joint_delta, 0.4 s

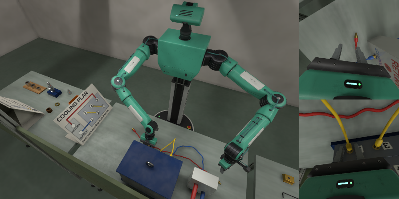R joints 75 12 -112 78 -127 58 -96, 660 -12 68, 39 0 -92, -1 100 -1, 34. L joints 66 65 -88 89 69 -68 84, 589 501 127, 11 13 -99, 82 -58 1, 45. Torso joints 832. Base. Camera 1063 225 1138, -60 -30 -74, -43 90 -2

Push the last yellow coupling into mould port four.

R521525502570493530530500 L500501500502499500501500 B500500500
